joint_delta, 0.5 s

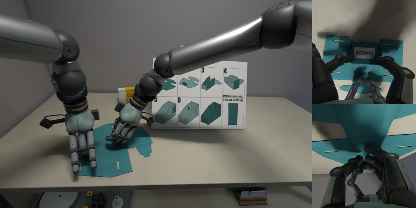R joints 91 7 -117 77 -30 17 -14, 555 151 32, -3 57 -82, -100 -5 0, 3, tips 0 -11 145, 23 9 147, 0 10 147, -23 10 147. L joints 94 40 -111 95 -72 2 -33, 541 242 28, 0 0 -100, 100 4 0, 36, tips 0 28 129, 23 -102 130, 0 -26 130, -23 -103 129. Torso joints 703. Base. Camera 149 141 409, 81 -28 -52, -30 -95 6

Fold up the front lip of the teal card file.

R490498496493506497495499t500500500i500506503m500500500r500500500 L511522490502502507480501t500500501i500498498m500499500r500500500 T503 B500500500
